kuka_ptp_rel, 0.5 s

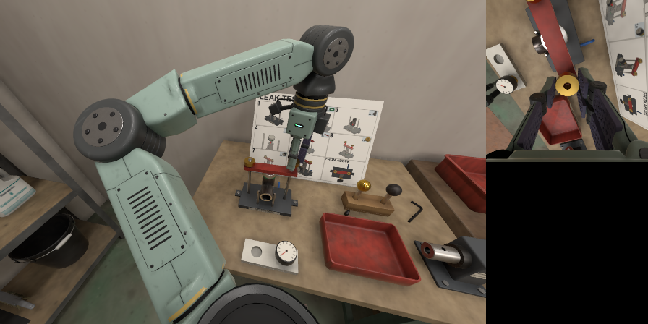R joints -56 115 63 111 56 104 -133, 604 -49 188, 0 0 -100, 93 -36 0, 29. Torso joints 606. Base. Head 11 41. Camera 238 17 483, 74 15 -66, 20 -98 0

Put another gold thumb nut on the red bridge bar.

PTP_REL {A1 -0.09, A2 -0.27, A3 0.34, A4 0.51, A5 0.30, A6 -0.41, A7 -0.11}
GRIP(0.0)
